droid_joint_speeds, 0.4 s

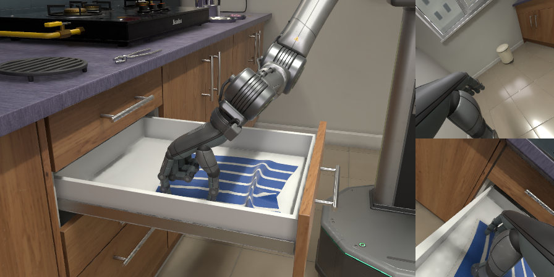R joints 21 24 76 -14 -94 83, 618 -550 587, 0 -1 -100, 7 -100 1, 50, tips 18 9 148, 18 102 149, 7 52 88, -12 48 78, -25 46 71. L joints 45 19 103 16 -109 16, 729 265 913, 0 0 -100, -100 0 0, 114, tips 18 13 147, 25 -124 148, 5 -125 149, -15 -125 145, -33 -123 122. Torso joints 624. Camera 1328 -280 998, -89 -29 -35, -31 95 1

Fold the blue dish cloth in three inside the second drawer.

[0.01, 0.00, -0.03, -0.02, 0.01, 0.03, 0.48, 0.000, -0.021, -0.001, 0.000, 0.018, 0.000, 0.000, 0.000, 0.000, 0.000, 0.000, 0.000, 0.000, 0.000, 0.000, 0.00, 0.00, 0.00, 0.00, 0.00, 0.00, 0.00, 0.000, 0.000, 0.000, 0.000, 0.000, 0.000, 0.000, 0.000, 0.000, 0.000, 0.000, 0.000, 0.000, 0.000, 0.000, 0.000]
